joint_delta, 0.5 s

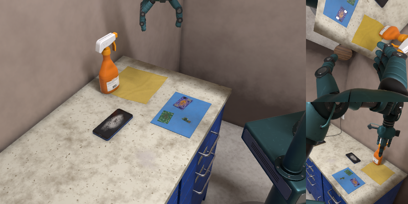R joints -45 26 80 -2 73 -29, 438 427 271, 1 3 -100, 24 97 3, 102, tips 0 -63 145, 35 57 146, 12 57 146, -12 57 146, -35 57 146. Camera -443 688 681, 74 -20 -64, -26 -97 -1

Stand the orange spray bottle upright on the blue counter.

R446628275487566766470t500514500i500485500m500485500r500485500l500485500
